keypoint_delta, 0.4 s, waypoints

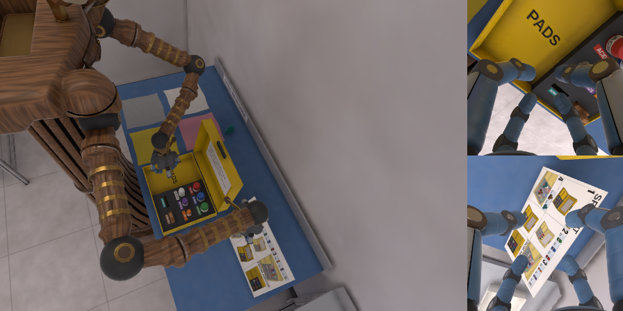R 181 1152 337, 2 98 17, 99 -5 14, 79, tips 0 -49 179, 50 0 179, 0 49 179, -50 0 179. L -207 1381 681, 0 100 -1, 91 0 40, 43, tips 0 31 179, 31 0 178, 0 -31 179, -32 0 179. Base. Camera 2392, 10 86 49, 99 -11 0

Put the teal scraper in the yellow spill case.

R500500500496500499505500500t500500500i500500500m500500500r499500500 L482494628504500504496500500t500503500i504500500m500498500r498500500
